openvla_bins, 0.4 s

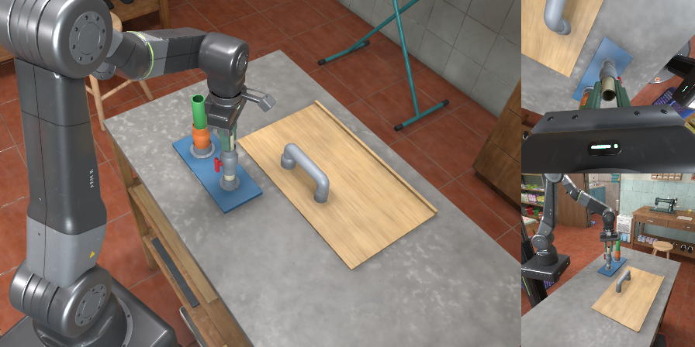R -70 -74 1078, -3 63 78, -31 73 -61, 24. Base. Camera 958, 3 -63 -77

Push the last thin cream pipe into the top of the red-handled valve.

128 129 130 128 128 128 101 128 128 128
